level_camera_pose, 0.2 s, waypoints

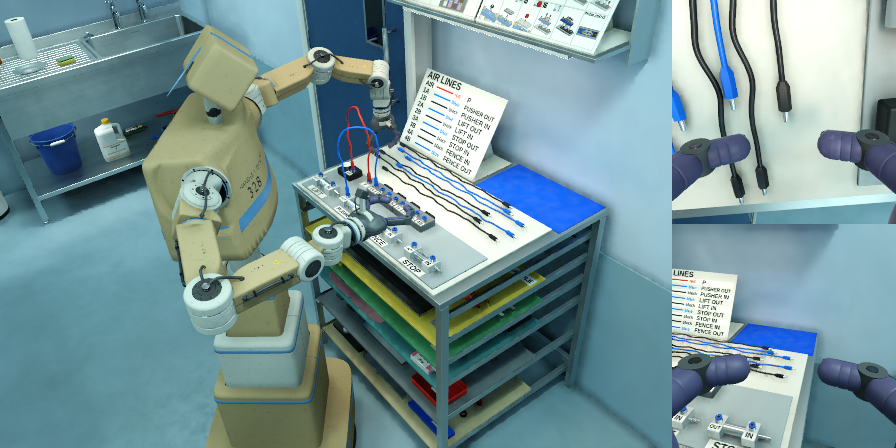R 67 781 1157, 70 9 71, 71 -1 -70, 40, tips 0 -29 130, 0 28 130. L 63 1065 1921, -1 100 0, -87 -1 -49, 40, tips 0 29 130, 0 -28 130. Base. Camera 1157, -6 58 81, 99 10 0
R517695539570509571571499430040t500500500i500500500 L516766730499600500413499451040t500500500i500500500 B500500500

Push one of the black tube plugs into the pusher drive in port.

L516774730500600500413500451040
